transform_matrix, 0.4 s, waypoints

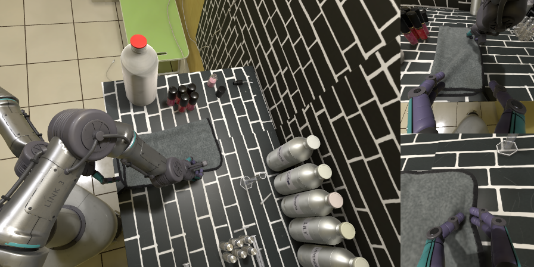R 396 -344 816, 50 -36 -79, -62 -78 -3, 7, tips 0 -9 96, 8 9 97, -8 9 97. L 268 -164 898, 52 -59 -62, -75 -66 0, 60, tips 0 36 96, 8 -35 97, -8 -35 97. Camera 192 -315 1545, 38 3 -92, 51 -84 19
right matrix: 0.605 -0.620 0.499 0.396 -0.503 -0.784 -0.363 -0.344 0.617 -0.031 -0.786 0.816; gripper: 0.007; thumb: 0.000 -0.009 0.096; index: 0.008 0.009 0.097; middle: -0.008 0.009 0.097
left matrix: 0.406 -0.754 0.516 0.268 -0.466 -0.657 -0.593 -0.164 0.786 0.000 -0.618 0.898; gripper: 0.060; thumb: 0.000 0.036 0.096; index: 0.008 -0.035 0.097; middle: -0.008 -0.035 0.097

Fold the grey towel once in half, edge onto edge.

right matrix: 0.607 -0.618 0.501 0.398 -0.504 -0.786 -0.359 -0.342 0.615 -0.035 -0.788 0.813; gripper: 0.008; thumb: 0.000 -0.010 0.096; index: 0.008 0.008 0.097; middle: -0.008 0.010 0.098
left matrix: 0.407 -0.754 0.516 0.269 -0.466 -0.657 -0.592 -0.164 0.785 0.001 -0.619 0.898; index: 0.008 -0.035 0.096
